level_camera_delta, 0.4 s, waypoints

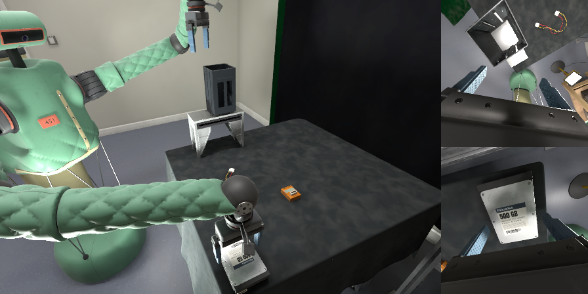R 24 550 341, 0 100 0, -92 0 -39, 110. L -88 100 932, 0 100 0, -37 0 -93, 110. Camera 1325, -2 53 85, 100 5 0

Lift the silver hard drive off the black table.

R503540499500501499500 L500500500
